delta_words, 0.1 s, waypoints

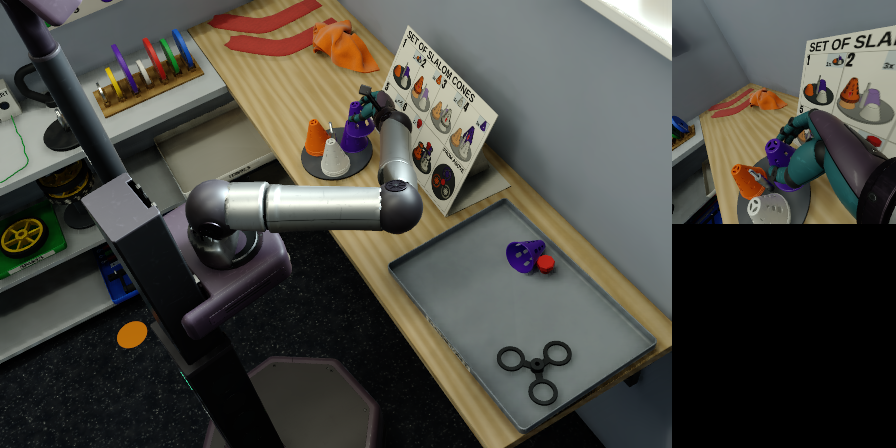R -139 1268 1442, -70 56 43, 52 0 85, 39, tips 15 16 125, 24 67 125, 7 73 126, -10 41 61, -21 40 55. Base. Camera 1434, -12 76 64, 99 16 0

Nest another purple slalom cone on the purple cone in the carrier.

R left 19 down 10 away 37 tipaway 3 ccw 1 tipleft 5 close 14t500504499i499498500m500498500r500500500l500500500 B500500500
